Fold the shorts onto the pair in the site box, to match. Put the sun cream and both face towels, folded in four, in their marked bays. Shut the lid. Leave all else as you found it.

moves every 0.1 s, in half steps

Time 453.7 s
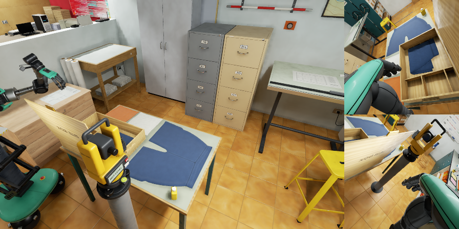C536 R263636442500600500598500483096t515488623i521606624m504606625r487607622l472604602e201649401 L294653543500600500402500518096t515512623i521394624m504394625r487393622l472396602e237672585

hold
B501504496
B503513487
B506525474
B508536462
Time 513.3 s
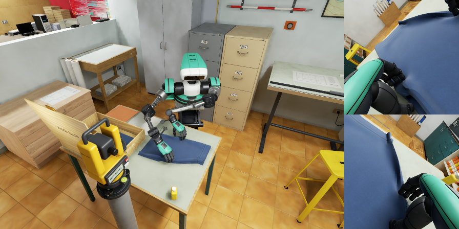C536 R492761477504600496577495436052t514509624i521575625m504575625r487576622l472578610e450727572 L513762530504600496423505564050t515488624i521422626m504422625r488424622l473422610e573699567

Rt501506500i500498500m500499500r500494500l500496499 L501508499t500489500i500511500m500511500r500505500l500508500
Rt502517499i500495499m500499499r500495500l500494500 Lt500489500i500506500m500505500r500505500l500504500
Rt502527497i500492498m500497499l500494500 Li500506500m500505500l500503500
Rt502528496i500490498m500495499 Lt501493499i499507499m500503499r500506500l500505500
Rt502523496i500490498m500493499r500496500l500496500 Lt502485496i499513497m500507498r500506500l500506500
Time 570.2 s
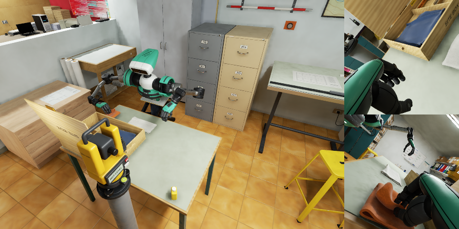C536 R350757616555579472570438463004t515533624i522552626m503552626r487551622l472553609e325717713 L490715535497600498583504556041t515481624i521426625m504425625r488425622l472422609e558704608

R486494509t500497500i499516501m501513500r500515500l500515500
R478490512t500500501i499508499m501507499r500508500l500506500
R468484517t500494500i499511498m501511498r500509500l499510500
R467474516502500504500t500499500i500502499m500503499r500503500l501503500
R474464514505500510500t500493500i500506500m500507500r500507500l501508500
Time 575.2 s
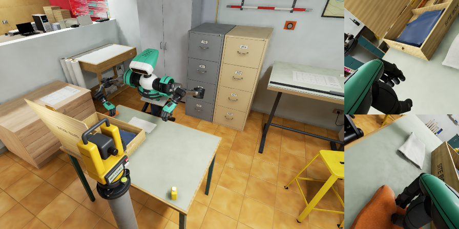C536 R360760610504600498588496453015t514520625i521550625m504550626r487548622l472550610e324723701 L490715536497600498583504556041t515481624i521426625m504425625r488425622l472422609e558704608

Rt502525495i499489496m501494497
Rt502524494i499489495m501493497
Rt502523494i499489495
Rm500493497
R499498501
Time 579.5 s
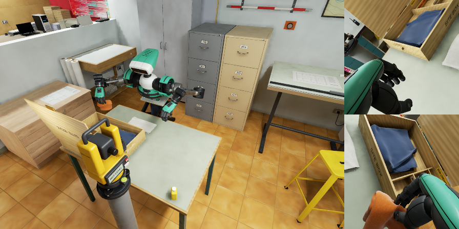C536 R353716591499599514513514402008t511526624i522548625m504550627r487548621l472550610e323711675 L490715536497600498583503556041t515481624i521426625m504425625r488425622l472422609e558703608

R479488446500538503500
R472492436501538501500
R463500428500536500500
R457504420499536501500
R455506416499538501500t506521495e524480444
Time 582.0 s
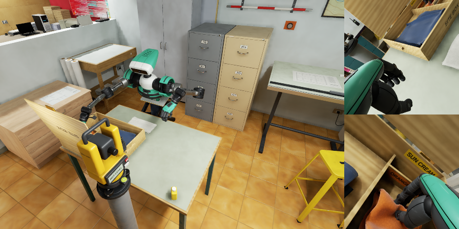C536 R320757526495600492454491411007t509528624i522548625m504552628r487548622l472550610e348715635 L490715535497600498583504556041t515481624i521426625m504425625r488425622l472422609e558704608

R503514508t506514497i499499499m500498496r500505501l499505500
R502512507501500499500t506509500i499506501m500504498r500508500l499508500
R502510507t506501500i499516501m501511498r500512500l500514500
R503508508t506505500i499509499m501505498r501509500l500507500
Rt506499500i499512498m501508498r501512500l500507500
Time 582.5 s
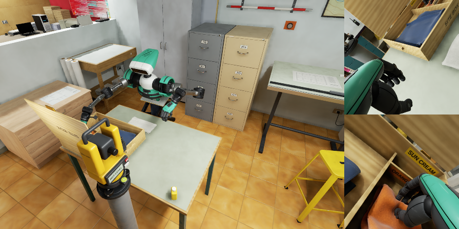C536 R321757528495600492454490412015t512532624i521561625m504562625r487560622l472561610e345718638 L490715536497600498583504556041t515481624i521426625m504425625r488425622l472422609e558704608

Rt505492500i499515498m501512498r502515499l501511500
R501502501t505483500i499521498m500519498r502518498l500513500
R501500501t504480500i499520499m500519499r500514500l500512500
Rt503482500i500507501m500511500r499506501l500510499
Rt502486500i501497502m500500502
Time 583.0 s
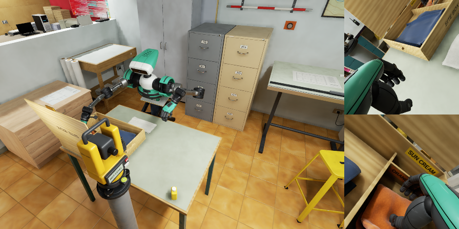C536 R321757528496600492454491411052t518516624i520584624m505583623r488580621l472577610e344718638 L490715535497600498583503556041t515481624i521426625m504425625r488425622l472422609e558704608

R501500501t500490500i501493502m499495502r499498500
Rt499494500m499495501
Rr500499500
Rt498498500
R499492501t498503501i500498500r500496500l500496500
R499472504t498502501i500501500r500501500l500500501
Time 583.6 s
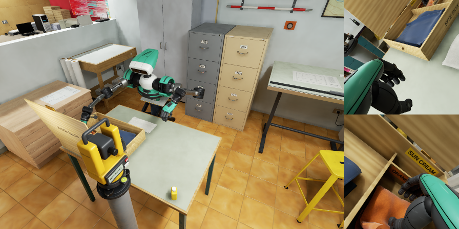C536 R321757528496600492454491411052t517511624i521577626m504578625r488578621l472580609e345717638 L490715535497600498583504556041t515481624i521426625m504425625r488425622l472422609e558704608

R502448504t498504501m500501500r500502500l500502500
R503426503
R506418505t499501500i500501500r500502500
R509418511500498500500i500501500
R517422520500494500500r500501500
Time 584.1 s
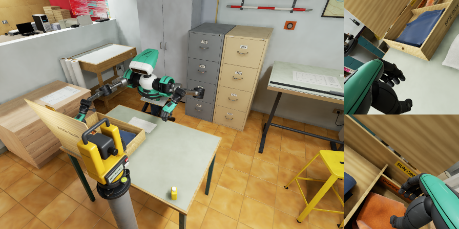C536 R322741529496600492454491411049t515515625i521578626m504579625r488579621l472581609e343711638 L490715535497600498583504556041t515481624i521426625m504425625r488425622l472422609e558704608

R530424533499488501500e470478530
R540430542496486502500
R543438545496484502500
R540450539497484500500
R534462531497486500500
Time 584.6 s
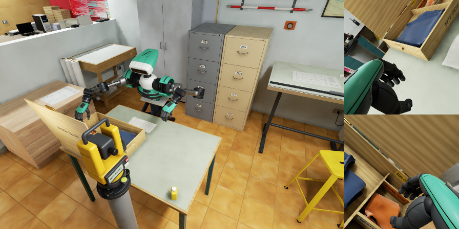C536 R332721539495599488466487407050t515514625i521579626m504579625r488580621l472581609e335708647 L490715536497600498583504556041t515481624i521426625m504425625r488425622l472422609e558704608

R522476520499490501500
R510490509
hold
hold
hold
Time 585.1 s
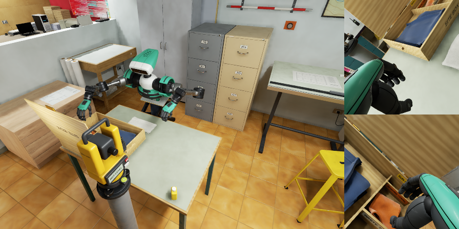C536 R334718542495599487470486406050t515514625i521579626m504579625r488580621l472581609e334708649 L490715535497600498583503556041t515481624i521426625m504425625r488425622l472422609e558704608

R495520490501500499500t500502500i500499500r500498500l500498500
R489542476503502497500t500507500i500496500m500498500r500494500l500494500
R484564464506504497500t500505500i500495500m500495500r500495500
R480574457506504497500t500505500i500495500r500495500l500494500
R480582457506502497500t500504500i500495500m500495500r500495500l500495500
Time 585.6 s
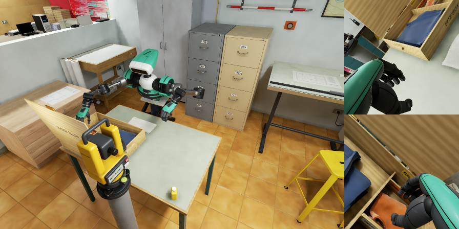C536 R331733534498600491468491406039t515520625i521574626m504574625r488574621l472574609e338711644 L490715535497600498583503556041t515481624i521426625m504425625r488425622l472422609e558704608

R481584461504502498500t500504500i500494500m500495500r500495500l500496500
R486576471503502500500t500504500m500495500r500496500
R491568483501502499500t500502500i500499500m501500500e515514489
R495558493500502500500t500508499i500496499m500499500
R499548499t500502499i500498499
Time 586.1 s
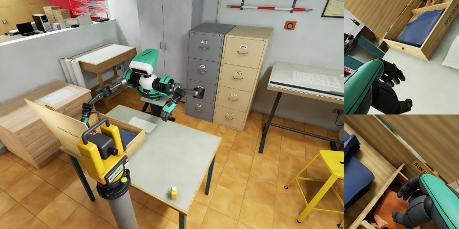C536 R328750529499600494467494406030t515525624i521569625m504571625r488569621l472572609e344715638 L490715535497600498583504556041t515481624i521426625m504425625r488425622l472422609e558704608

R500544500t500507498i500495499m500497499
R500538500500502500500t500498500i500502500m500498500
R495524493500508500500i500502501
R491508486500514500500t500496501
R489500482500518500500t500497501i500502501
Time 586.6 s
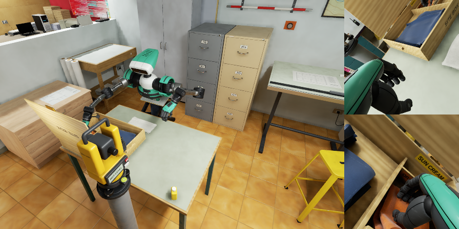C536 R328757527498600494462494408025t515527624i521567625m504568625r488568621l472571609e346718637 L490715536497600498583504556041t515481624i521426625m504425625r488425622l472422609e558704608

R491502481500520500500t500497501m500501501
R489504479500520500500i500503500
R492498482501518501500
R495480490r500501501
R499456499500504500500
